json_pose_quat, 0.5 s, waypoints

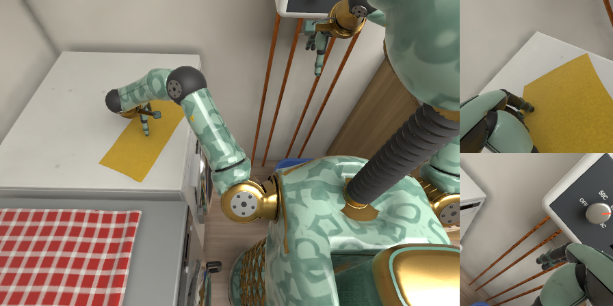R 395 17 1091, 0 0 -100, 100 0 0, 81, tips 13 -10 103, 18 89 104, 3 90 105. L 389 469 861, 0 0 -100, -99 -11 0, 60, tips 14 10 103, 14 -90 104, 5 -36 62. Camera -115 217 1439, 56 -1 -83, 1 -100 2
{"right": {"position": [0.395, 0.017, 1.091], "rotation": [0.001, -0.707, -0.707, 0.001], "gripper": 0.081, "thumb": [0.013, -0.010, 0.103], "index": [0.018, 0.089, 0.104], "middle": [0.003, 0.090, 0.105]}, "left": {"position": [0.389, 0.469, 0.861], "rotation": [0.001, 0.744, -0.668, -0.001], "gripper": 0.060, "thumb": [0.014, 0.010, 0.103], "index": [0.014, -0.090, 0.104], "middle": [0.005, -0.036, 0.062]}}

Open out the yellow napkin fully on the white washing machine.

{"right": {"position": [0.395, 0.018, 1.091]}, "left": {"position": [0.386, 0.488, 0.859], "rotation": [0.005, 0.840, -0.543, -0.003], "thumb": [0.013, 0.012, 0.102], "index": [0.013, -0.087, 0.104]}}
